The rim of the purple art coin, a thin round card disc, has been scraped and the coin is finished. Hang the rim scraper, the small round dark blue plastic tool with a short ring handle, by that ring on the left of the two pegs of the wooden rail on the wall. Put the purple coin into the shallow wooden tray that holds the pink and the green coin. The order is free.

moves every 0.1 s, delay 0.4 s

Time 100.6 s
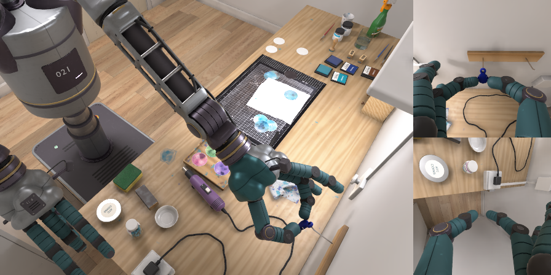C554 R414692305539587468567450445022t500474732i537664706m500523734r463661709e336517356 L560671307568550446437501422022t500528708i537375732m500479711r463375732e428572419

L502501499
L503500499499500499500
L503501499
L503501499498500498500
L504500499497500497500
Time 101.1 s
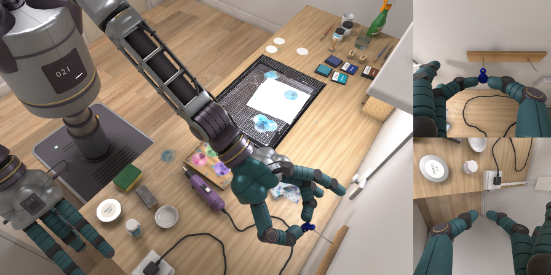C554 R414692305539587468567450445022t500474732i537664706m500523734r463661709e336517356 L561672306567550446437501422022t500528708i537375732m500479711r463375732e428575419

L504499499496500496500
L504499499496500495500
L504500500496500495500
L504499499496500495500
L504499499497500496500
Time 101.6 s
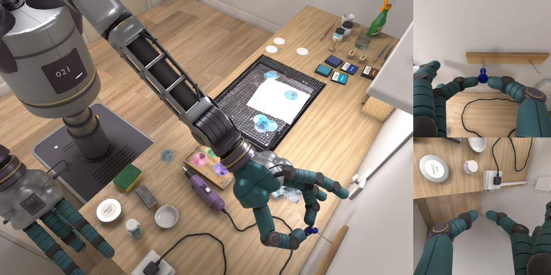C554 R414692305539587468567450445022t500474732i537664706m500523734r463661709e336517356 L564673304569546444437500422022t500528708i537375732m500479711r463375732e429581418

L504498499497500496500
L502498500497500497500
hold
L500497503
hold
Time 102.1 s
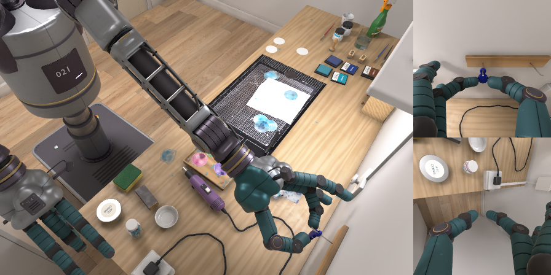C554 R414692305539587468567450445022t500474732i537664706m500523734r463661709e336517356 L566674302572538442437500422021t500528708i537375732m500479711r463375732e428588418

hold
hold
hold
L500497504
hold
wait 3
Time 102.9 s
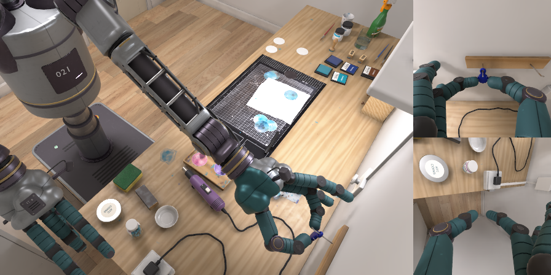C554 R414692305539587468567450445022t500474732i537664706m500523734r463661709e336517356 L566674301572536441437500422022t500528708i537375732m500479711r463375732e427590417

Lt500497499m500505498
Lt500499500m500501500
Lt500501500m500499500
Lt500502500m500498500
Lt500503500m500497500
Lt500506500i500485493m500492500r500485493
Lt500510500i500478488m500488500r500478488
Li500478487m500489499r500478487
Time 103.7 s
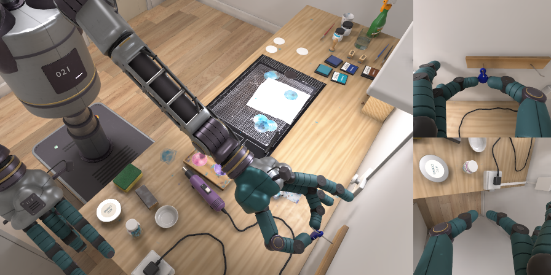C554 R414692305539587468567450445022t500474732i537664706m500523734r463661709e336517356 L566674302572536441437500422022t500528708i537375732m500478711r463375732e428590417

Lt500505499i500479486r500479486
Li500483487r500482487
Li500486489m500499500r500486489
L499498503i500492493
L498498504t500500501i500495496r500496496
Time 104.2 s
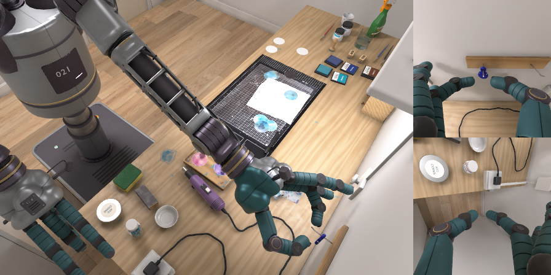C554 R414692305539587468567450445022t500474732i537664706m500523734r463661709e336517356 L566674302573536441437500422044t500538708i537354720m500466711r463354720e427590417

L496497506
L492496510e493495497
L486496516e490485495
L480496522
L475493530
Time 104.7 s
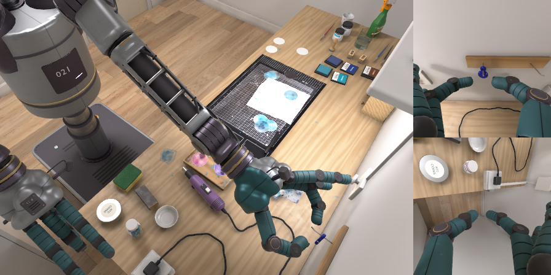C554 R414692305539587468567450445022t500474732i537664706m500523734r463661709e336517356 L566674302572536441437500422046t500539707i537337707m500464710r463337708e427590417

L470494536
L468492538e479464498
L471491535501499501500
L476492529
L484493522
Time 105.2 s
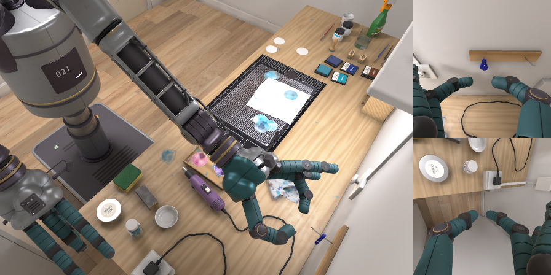C554 R414693305538587468567450445022t500474732i537664706m500523734r463661709e336517356 L556673313572535441437500423046t500539708i537336706m500464710r463336707e419570415

L490496514
L495498509
hold
hold
hold
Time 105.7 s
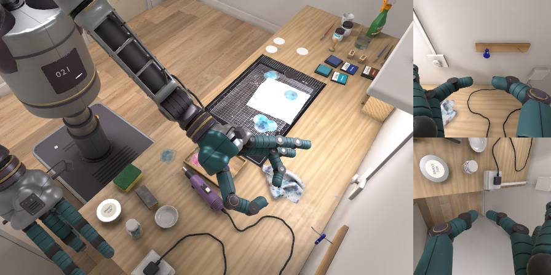C554 R414692305539587468567450445022t500474732i537664706m500523734r463661709e336517357 L543670327572536441437500422046t500539708i537336706m500464710r463336706e412557416

hold
hold
hold
L499498500
hold
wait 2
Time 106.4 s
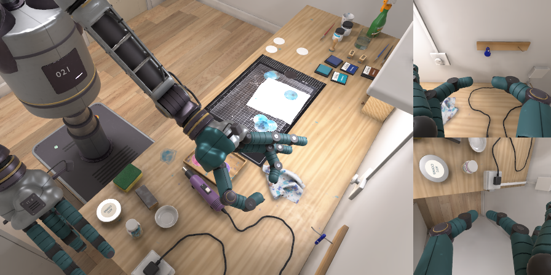C554 R414692305539587468567450445022t500474732i537664706m500523734r463661709e336517357 L542670328573536441437500422046t500539708i537336706m500464710r463336707e411556416

hold
hold
hold
hold
hold
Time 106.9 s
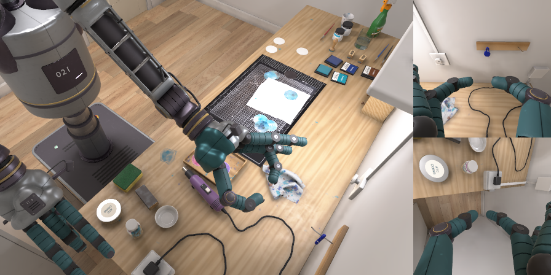C554 R414692305539587468567450445022t500474732i537664706m500523734r463661709e336517357 L542670328573536441437500422046t500539708i537336706m500464710r463336707e411556416

hold
hold
hold
hold
hold
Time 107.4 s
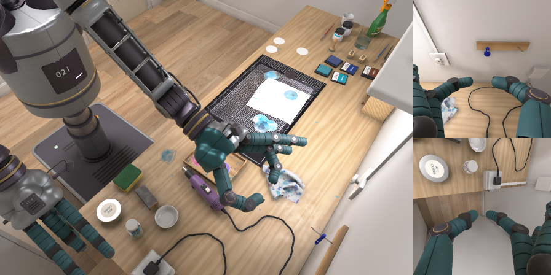C554 R414692305539587468567450445022t500474732i537664706m500523734r463661709e336517357 L542670328573536441437500422046t500539708i537336706m500464710r463336707e411556416

done
